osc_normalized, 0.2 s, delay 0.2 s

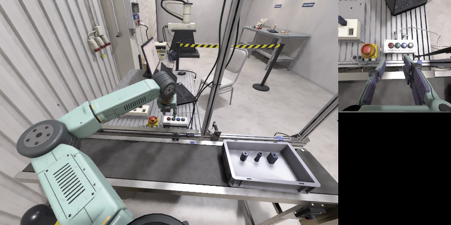R 755 -154 151, 39 -18 -90, -34 -94 5, 45. Base. Camera 239 -21 583, 75 -19 -63, -25 -97 0

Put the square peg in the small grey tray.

[0.246, 0.163, 0.004, 0.023, -0.008, 0.011, 0.26, 0.000, 0.000, 0.000]
